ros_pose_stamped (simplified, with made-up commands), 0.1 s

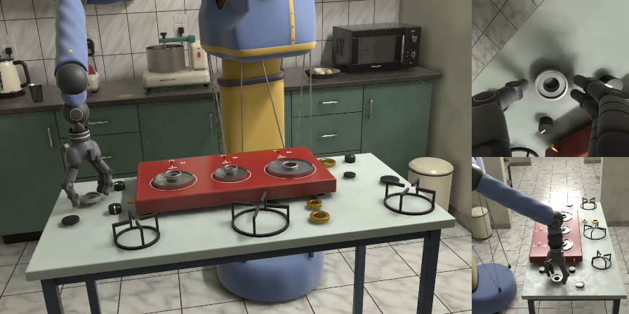R 514 -865 32, 0 0 -100, -53 85 0, 81, tips 0 -53 177, 15 51 178, -15 51 178. Base. Camera 1953 -950 632, -87 35 -34, 39 92 -5
pose: {position: {x: 0.5143, y: -0.8651, z: 0.0317}, orientation: {x: -0.274, y: 0.962, z: 0.001, w: 0.002}}
gripper: {position: 0.0812}
thumb: {thumb_x: 0.0000, thumb_y: -0.0525, thumb_z: 0.1770}
index: {index_x: 0.0152, index_y: 0.0511, index_z: 0.1782}
middle: {middle_x: -0.0152, middle_y: 0.0513, middle_z: 0.1785}
base: {forward: 0.0000, left: 0.0000, turn_left: 0.000}

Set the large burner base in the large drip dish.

pose: {position: {x: 0.5144, y: -0.8645, z: 0.0266}, orientation: {x: -0.274, y: 0.962, z: 0.000, w: 0.003}}
gripper: {position: 0.0817}
thumb: {thumb_x: 0.0000, thumb_y: -0.0528, thumb_z: 0.1770}
index: {index_x: 0.0152, index_y: 0.0515, index_z: 0.1782}
middle: {middle_x: -0.0152, middle_y: 0.0516, middle_z: 0.1785}
